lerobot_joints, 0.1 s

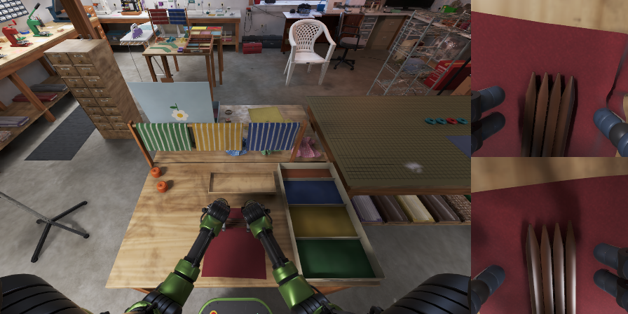R joints -23 -1 90 -18 -53 -151, 498 -72 37, 0 0 -100, -100 0 0, 72, tips 0 -45 145, 12 44 147, -12 43 147. L joints -24 0 89 -19 -54 -150, 502 66 39, -1 0 -100, 100 0 -1, 72, tips 0 45 145, 12 -44 147, -12 -44 147. Torso joints 736. Base. Head 0 48. Camera 112 0 941, 67 0 -74, 0 -100 0
{"right_j1.pos": -23.2, "right_j2.pos": -0.6, "right_j3.pos": 89.9, "right_j4.pos": -18.3, "right_j5.pos": -53.0, "right_j6.pos": -150.6, "right_grip.pos": 57, "right_thumb_x.pos": 0.0, "right_thumb_y.pos": -45.4, "right_thumb_z.pos": 145.4, "right_index_x.pos": 11.5, "right_index_y.pos": 43.6, "right_index_z.pos": 146.9, "right_middle_x.pos": -11.5, "right_middle_y.pos": 43.4, "right_middle_z.pos": 146.5, "left_j1.pos": -23.9, "left_j2.pos": 0.5, "left_j3.pos": 89.1, "left_j4.pos": -18.6, "left_j5.pos": -53.7, "left_j6.pos": -150.0, "left_grip.pos": 57, "left_thumb_x.pos": 0.0, "left_thumb_y.pos": 44.9, "left_thumb_z.pos": 145.3, "left_index_x.pos": 11.5, "left_index_y.pos": -43.9, "left_index_z.pos": 146.9, "left_middle_x.pos": -11.5, "left_middle_y.pos": -43.5, "left_middle_z.pos": 146.6, "t1.pos": 736.3, "forward.pos": 0.0, "left.pos": 0.0, "turn_left.pos": 0.0, "pan.pos": -0.1, "tilt.pos": 47.9}

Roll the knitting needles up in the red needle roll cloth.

{"right_j1.pos": -23.4, "right_j2.pos": -0.9, "right_j3.pos": 89.5, "right_j4.pos": -18.6, "right_j5.pos": -52.4, "right_j6.pos": -150.1, "right_grip.pos": 57, "right_thumb_x.pos": 0.0, "right_thumb_y.pos": -45.5, "right_thumb_z.pos": 145.3, "right_index_x.pos": 11.5, "right_index_y.pos": 44.0, "right_index_z.pos": 146.9, "right_middle_x.pos": -11.5, "right_middle_y.pos": 43.6, "right_middle_z.pos": 146.1, "left_j1.pos": -24.1, "left_j2.pos": 0.4, "left_j3.pos": 88.0, "left_j4.pos": -19.1, "left_j5.pos": -52.7, "left_j6.pos": -149.3, "left_grip.pos": 57, "left_thumb_x.pos": 0.0, "left_thumb_y.pos": 44.8, "left_thumb_z.pos": 145.0, "left_index_x.pos": 11.5, "left_index_y.pos": -44.0, "left_index_z.pos": 146.8, "left_middle_x.pos": -11.5, "left_middle_y.pos": -44.1, "left_middle_z.pos": 146.3, "t1.pos": 736.3, "forward.pos": 0.1, "left.pos": 0.0, "turn_left.pos": 0.0, "pan.pos": -0.3, "tilt.pos": 48.0}
